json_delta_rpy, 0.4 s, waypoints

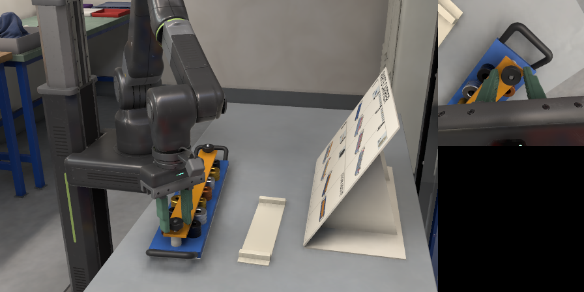R 335 -509 74, 1 -1 -100, -63 -78 0, 38. Base. Camera 629 -1321 584, -23 89 -38, 97 24 -1

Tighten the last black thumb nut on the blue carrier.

{"arm": {"position": {"x": -1.6, "y": 0.3, "z": -0.2}, "rotation": {"roll": 0.2, "pitch": 0.3, "yaw": 18.5}}}
